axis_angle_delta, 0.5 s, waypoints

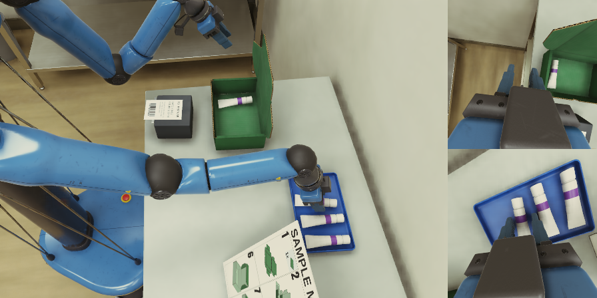R 784 -201 914, 40 -9 -91, -23 -97 0, 38. L 572 320 1044, 58 2 -82, -2 -100 -4, 34. Base. Camera 482 -560 1827, 5 51 -86, 100 -9 0

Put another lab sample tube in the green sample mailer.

right position: 0.0 0.2 -1.1; rotation: -0.08 -0.93 0.35 0.2
left position: 0.0 0.0 0.0
base: 0.0 0.0 0.0
